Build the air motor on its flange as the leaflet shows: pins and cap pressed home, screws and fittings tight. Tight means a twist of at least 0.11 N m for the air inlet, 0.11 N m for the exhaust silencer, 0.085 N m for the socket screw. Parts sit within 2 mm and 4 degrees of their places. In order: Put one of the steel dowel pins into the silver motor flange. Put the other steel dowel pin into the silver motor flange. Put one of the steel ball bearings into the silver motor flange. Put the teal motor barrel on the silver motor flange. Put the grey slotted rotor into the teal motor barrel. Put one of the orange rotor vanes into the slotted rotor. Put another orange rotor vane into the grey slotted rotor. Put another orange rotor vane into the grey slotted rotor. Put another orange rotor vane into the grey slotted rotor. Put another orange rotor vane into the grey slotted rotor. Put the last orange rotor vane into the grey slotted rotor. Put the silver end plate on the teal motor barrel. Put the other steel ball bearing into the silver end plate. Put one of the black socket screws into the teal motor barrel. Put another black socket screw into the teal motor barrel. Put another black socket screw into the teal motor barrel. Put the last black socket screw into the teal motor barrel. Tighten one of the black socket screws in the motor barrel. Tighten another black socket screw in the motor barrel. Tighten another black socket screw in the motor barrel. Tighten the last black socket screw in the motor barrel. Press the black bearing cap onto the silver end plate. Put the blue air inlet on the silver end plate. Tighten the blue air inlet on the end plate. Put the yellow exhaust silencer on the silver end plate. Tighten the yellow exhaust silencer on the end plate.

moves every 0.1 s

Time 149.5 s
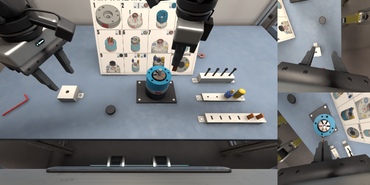C558 R524565317500600499523501597003e594513299 L450565301500600500465500406050e383515275 E500557

R472499511500483500500
R475506509500485500500
R480513508500488500500
R489518505501493500500
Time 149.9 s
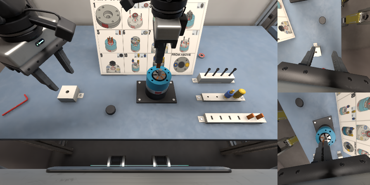C558 R513567321500600499500501600003e583515304 L450565301500600500465500406050e383515275 E500557

R496520501
R499515500500499501500
R500509501
hold
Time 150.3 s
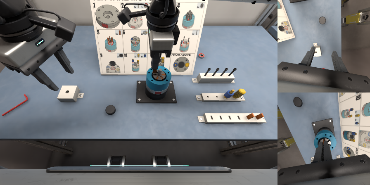C558 R512573321500600499497501600003e582518305 L450565301500600500465500406050e383515275 E500557

hold
R500500500
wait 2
R500501500
R501503500
R501504499
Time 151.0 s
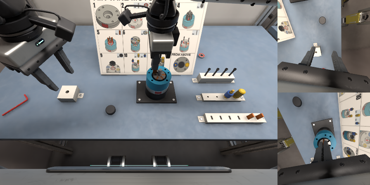C558 R512574322500600499497501600003e583519305 L450565301500600500465500406050e383515275 E500557

R500503499
hold
R499501500
hold
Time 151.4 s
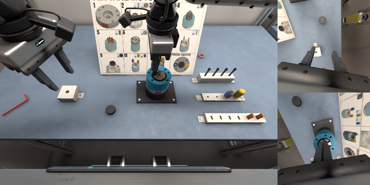C558 R512575321500600499497501600003e583519305 L450565301500600500465500406050e383515275 E500557

R500500500
hold
hold
hold
R500499501
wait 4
R501500500
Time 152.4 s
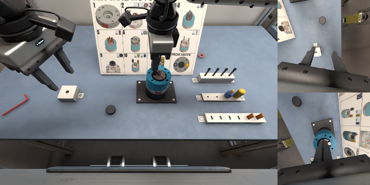C558 R512575322500600499497501600003e583519305 L450565301500600500465500406050e383515275 E500557

R501501500
hold
R500502500
hold
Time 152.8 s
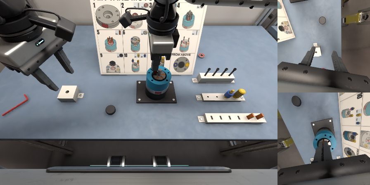C558 R512576322500600499497501600003e583519305 L450565301500600500465500406050e383515275 E500557

R500501500
R500501500
R500502500
R500502500
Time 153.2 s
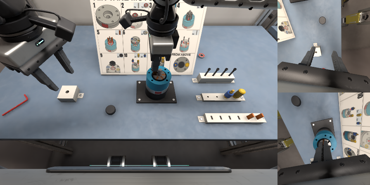C558 R512576322500600499497501600003e583520305 L450565301500600500465500406050e383515275 E500557

R501503500
R501504500
R501504501
R500505501
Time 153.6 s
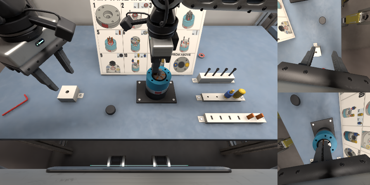C558 R513578322500600499497501600003e583520305 L450565301500600500465500406050e383515275 E500557

R500506501
R499506501
R499505501
R500505500
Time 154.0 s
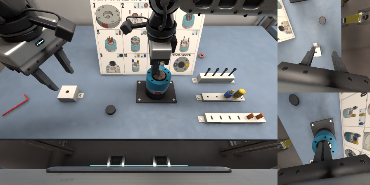C557 R512580322500600499497501600003e583522306 L450565301500600500465500406050e383515275 E500557

R500506500
R500506500
R499504500
hold
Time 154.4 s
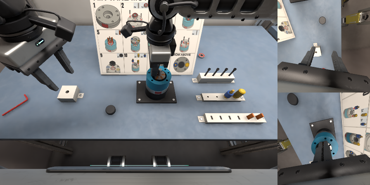C558 R512582322500600499497501600003e583523306 L450565301500600500465500406050e383515275 E500557

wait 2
R501500500
R501500500500500500515
R501500500500500500508
hold
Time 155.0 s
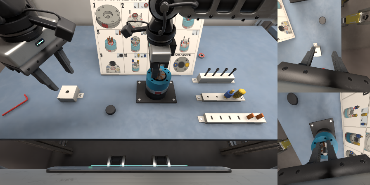C558 R513582322500600499497501600011e583523306 L450565301500600500465500406050e383515275 E500557

hold
hold
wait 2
R500496500
R499491499500500500505e498492500
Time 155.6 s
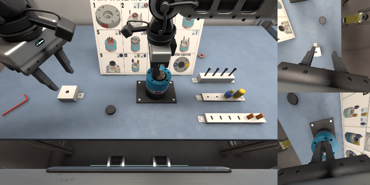C558 R513582322500600499497501600011e583522306 L450565301500600500465500406050e383515275 E500557

R500484500
R503479500500502500500
R513480497500507500497
R523486492500513500500
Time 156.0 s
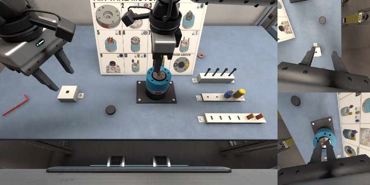C558 R515574321500600499502501600013e585518304 L450565301500600500465500406050e383515275 E500557

R529493489500516500500
R531499488500517500500
R532502488500517499500
R532502488500517499500
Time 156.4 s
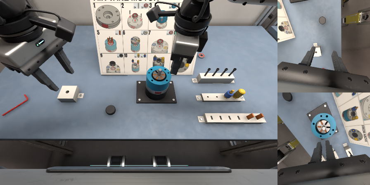C558 R528573316500600500527500596013e598518297 L450565301500600500465500406050e383515275 E500557

R532502488500518500500
R532502489499518500500
R532502489499517500500
R531503488500517500500e525501472
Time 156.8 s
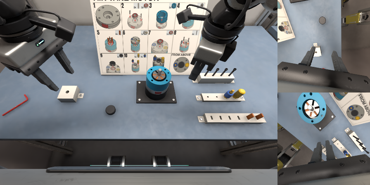C558 R543573311499600500552501585013e611519286 L450565301500600500465500406050e383515274 E500557

R532503488500517499500
R533503488499517499500
R533503488499517500500
R534502488500518500500
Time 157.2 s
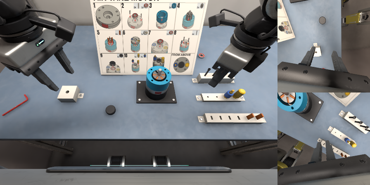C558 R557575306499600500573501569013e621521272 L450565301500600500465500406050e383515274 E500557

R534502487500518499500
R533502487500517499500
R532503488500517500500
R532503490500517500500
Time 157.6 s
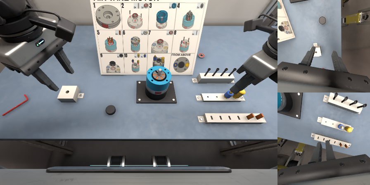C558 R572576301500600500588500547013e628525255 L450565301500600500465500406050e383515274 E500557

R531503490500517500500
R531503490499517500500
R531504490499517499500
R531507490500517499500
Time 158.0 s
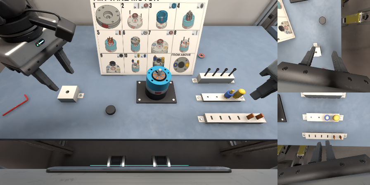C558 R586577297500600499597501522013e631528240 L450565301500600500465500406050e383515275 E500557

R530517489500517500500
R528527490500515500500e497508472
R518535495500509499500
R507539500
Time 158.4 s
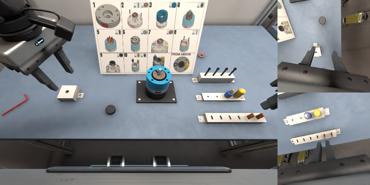C557 R597588293500600500600500501013e630530229 L450565301500600500465500406050e383515275 E500557

R501535501500501500500
R500528500
R500519500
R500511500
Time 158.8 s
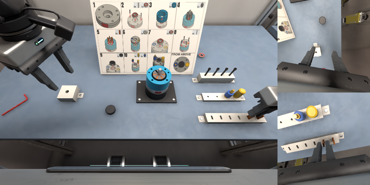C558 R597600293500600499600500500013e630529231 L450565301500600500465500406050e383514275 E500557

hold
R500501499
hold
hold
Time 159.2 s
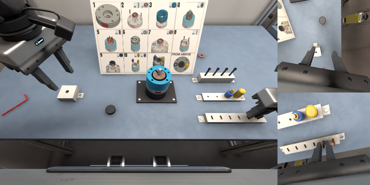C558 R597602293500600500600500501013e630529231 L450565301500600500465500406050e383514275 E500557

R499500500500500500496
R499501501500500500487
hold
hold
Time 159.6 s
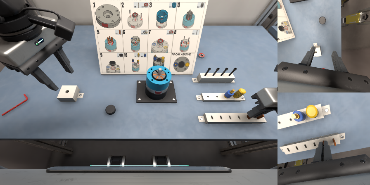C557 R597602293500600500600500500003e631529232 L450565301500600500465500406050e383514275 E500557

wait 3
R500498500
R499493500
R499485500
R499478500
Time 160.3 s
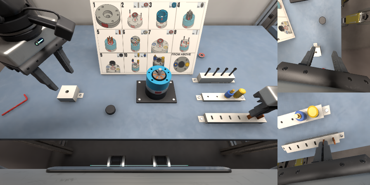C558 R597598293500600500600500501003e630529231 L450565301500600500465500406050e383514274 E500557

R499470500500500500500
R500464501
R499461502500499500500
R496460503
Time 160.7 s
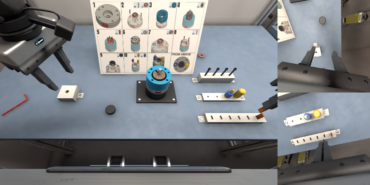C558 R596583293500600500600500501003e630529229 L450565301500600500465500406050e383514275 E500557

R487463507500498500500
R478469511500496500500
R470478514499494500500
R465484515499494500500
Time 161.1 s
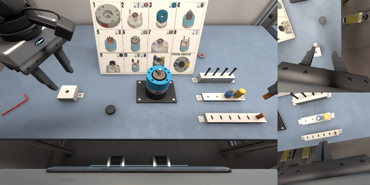C558 R588569298500600500600500507003e630527241 L450565301500600500465500406050e383514275 E500557

R461490515500493500500e494486543 Le500499500
R459495515500493500500
R460497516501493500500
R461498516500493501500
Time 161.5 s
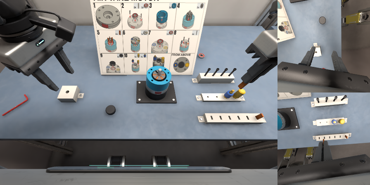C557 R570567304501600500599499517003e626522261 L450565301500600500465500406050e383515275 E500557

R461496516500493501500
R460497516500493500500
R460498515500493500500e476488538
R460499515500493501500
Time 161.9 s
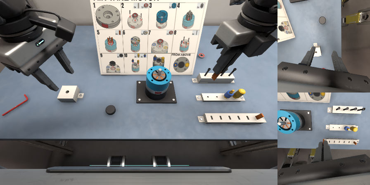C558 R553566311501600500596499528003e616517279 L450565301500600500465500406050e383515275 E500557

R462498517501493501500
R463497518501493500500
R461497518500493500500
R459498516500492500500
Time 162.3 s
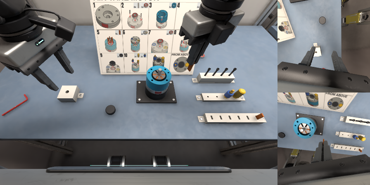C558 R535564318501600500593500538003e602514293 L450565301500600500465500406050e383515275 E500557

R459500515501492501500
R460502515501493501500
R465506514500494500500e468498517
R473511511500495500500
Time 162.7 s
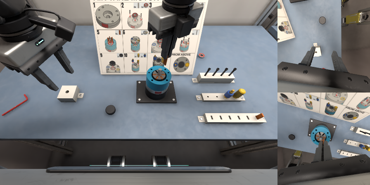C558 R518565325501600500588500548003e586513303 L450565301500600500465500406050e383515275 E500557

R486516506
R497520501
R500516499
R500510499
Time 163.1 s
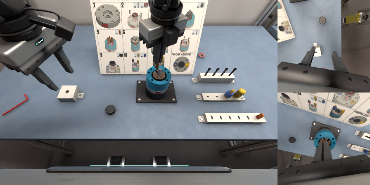C558 R514572326500600500587500550003e583516305 L450565301500600500465500406050e383514275 E500557

R500505500
hold
hold
hold
R501501500
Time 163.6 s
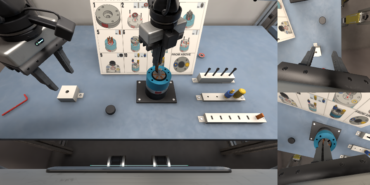C558 R514574326500600500587500550003e583517305 L450565301500600500465500406050e383514275 E500557

R502502500
R501503500
R500503500
R500502500
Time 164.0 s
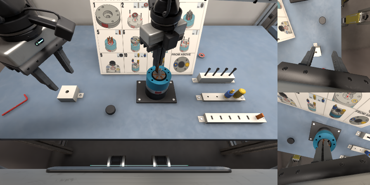C558 R515575326500600500587500550003e584517305 L450565301500600500465500406050e383514275 E500557

hold
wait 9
R500501500
hold
R500502500
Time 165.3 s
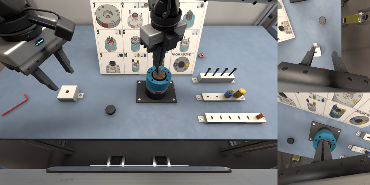C558 R515575326500600500587500550003e584518305 L450565301500600500465500406050e383514275 E500557

hold
R500501499
R499502499
R499503500
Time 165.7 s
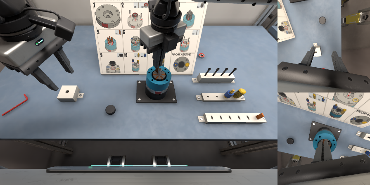C558 R515576326500600500587500550003e584518305 L450565301500600500465500406050e383514275 E500557

R500503501
R500504501
R500505501
R500505500
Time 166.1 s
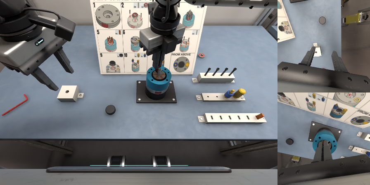C558 R515578326500600500587500550003e583519305 L450565301500600500465500406050e383514275 E500557

R500505500
R501505501
R501505501
R500505500
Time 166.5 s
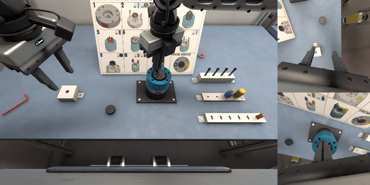C558 R515580326500600500587500550003e584520305 L450565301500600500465500406050e383514275 E500557

R500506500
R500505501
R500503501
hold
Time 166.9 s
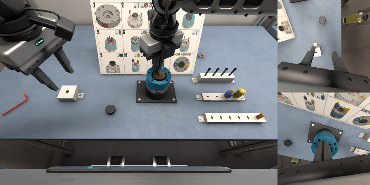C558 R515582326500600500587500550003e584521305 L450565301500600500465500406050e383514275 E500557

R500501501
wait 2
R500501500
R500501500500500500514
R500501500500500500508
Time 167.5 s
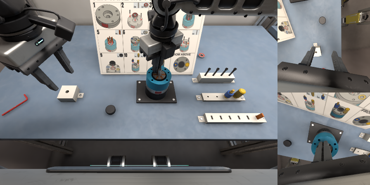C558 R515582326500600500587500550005e584521305 L450565301500600500465500406050e383514275 E500557

hold
hold
hold
hold
R500499500
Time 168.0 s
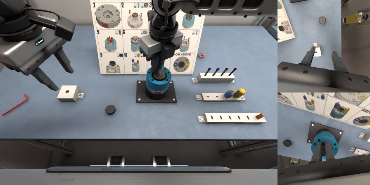C558 R515582326500600500587500550011e584521305 L450565301500600500465500406050e383514275 E500557

R499496500
R499492500500500500505
R500483500
R503477499500500500497
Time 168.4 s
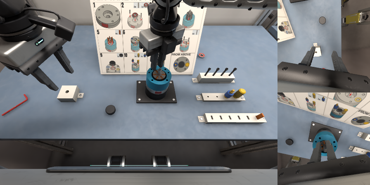C558 R515577326500600500587500550016e583519305 L450565301500600500465500406050e383514274 E500557

R515480495500503500500
R529487490500505500500
R538496486500506500500
R541501484500507500500
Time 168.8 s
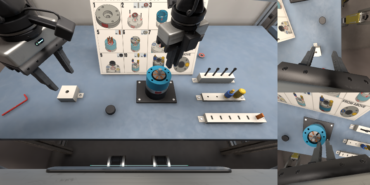C558 R528572321500600500590500543013e594517299 L450565301500600500465500406050e383514275 E500557

R543503484500507500500
R544503485500507500500e537501469
R543503485499507500500
R541502484499506499500
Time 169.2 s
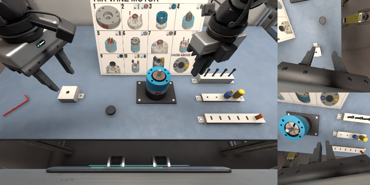C557 R547575315500600500594500533013e611519286 L450566301500600500465500406050e383515275 E500557

R542503483499506499500
R543503484500507500500
R543504485500507500500
R542504486500507499500
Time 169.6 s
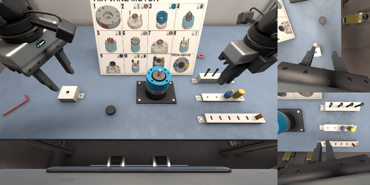C558 R566576308500600500597500523013e623523268 L450566301500600500465500406050e383515275 E500557

R542503485500507499500
R543502484500507500500
R543503484500507500500
R543503485499507500500
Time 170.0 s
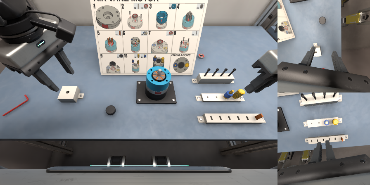C558 R585577301500600501599500512013e630527247 L450566301500600500465500406050e383515275 E500557

R542504484499507499500
R541507483500506499500e500511460
R536516485500506500500
R529526487500505500500
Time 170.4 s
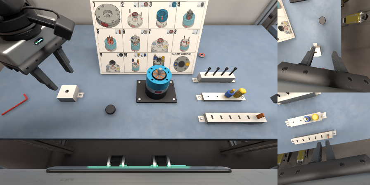C557 R602579298499600500600500504013e631527233 L450562303500600500466500406050e383512276 E500557

R518535491500503499500
R509539496e499502495 Le500500501
R502535500
R499526502
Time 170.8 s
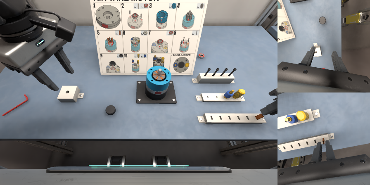C558 R605598293500600500600500501013e630531226 L450565301500600500465500406050e383515275 E500557

R499518501
R500511501
R500505500
hold
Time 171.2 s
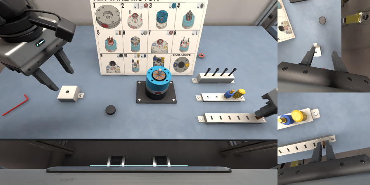C558 R605602293500600500600500501013e630530228 L450565301500600500465500406050e383515275 E500557

hold
hold
R499501500500500501496
R499502500500501501487
hold
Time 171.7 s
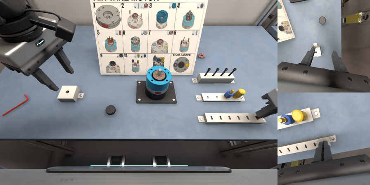C558 R605602293500600500600500501003e630530228 L450565301500600500465500406050e383515275 E500557

R500502500
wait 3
R500498500
R500494500
R500487500
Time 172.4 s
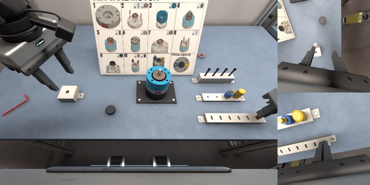C558 R605601293500600500600500500003e630530227 L450565301500600500465500406050e383515275 E500557

R500480500
R501472500499500500500
R501466500
R497462501
